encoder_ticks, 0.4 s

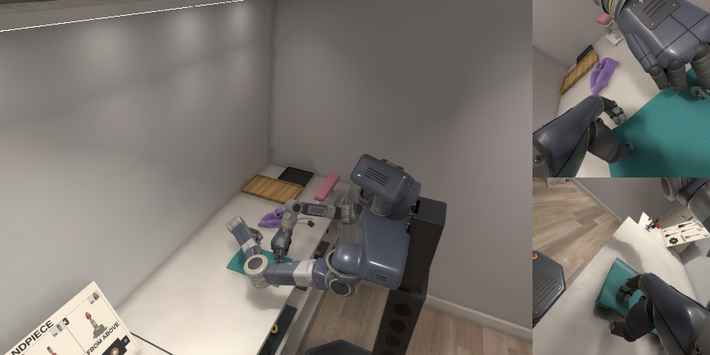R joints 52 49 -78 101 77 -80 -47, 410 -95 29, 0 0 -100, 5 100 0, 40, tips 15 19 124, 23 74 125, 7 74 125, -10 40 66, -21 39 59. L joints 1 73 -79 42 102 -65 -62, 563 -86 25, 0 0 -100, 6 100 0, 40, tips 15 -19 124, 24 -75 125, 7 -75 125, -10 -40 66, -21 -39 59. Torso joints 521. Base. Camera -35 1060 1179, 37 -78 -51, -90 -44 2
2639,2604,1161,3194,2927,1132,1512,40,15,19,124,23,74,125,7,74,125,-10,40,66,-21,39,59,2060,2884,1153,2530,3214,1312,1347,40,15,-19,124,24,-75,125,7,-75,125,-10,-40,66,-21,-39,59,521,0,0,2048

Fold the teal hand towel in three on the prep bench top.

2635,2608,1165,3196,2930,1130,1517,40,15,19,124,24,74,126,7,75,125,-10,40,66,-21,39,59,2064,2885,1154,2535,3213,1310,1349,40,15,-19,124,24,-75,125,7,-75,125,-10,-40,66,-21,-39,59,521,0,0,2048
